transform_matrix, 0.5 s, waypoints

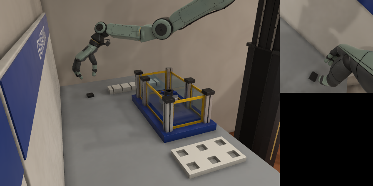R 768 -334 136, 0 0 -100, 97 24 0, 53, tips 19 20 149, 27 92 150, 6 92 150, -16 93 145. Base. Camera 742 873 532, -20 -89 -41, -97 23 -4
matrix: -0.243 0.970 -0.003 0.768 0.970 0.243 -0.002 -0.334 -0.001 -0.003 -1.000 0.136; gripper: 0.053; thumb: 0.019 0.020 0.149; index: 0.027 0.092 0.150; middle: 0.006 0.092 0.150; ring: -0.016 0.093 0.145
base: 0.000 0.000 0.000

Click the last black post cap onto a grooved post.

matrix: -0.243 0.970 -0.002 0.769 0.970 0.243 -0.002 -0.334 -0.001 -0.003 -1.000 0.070; gripper: 0.052; ring: -0.016 0.092 0.145
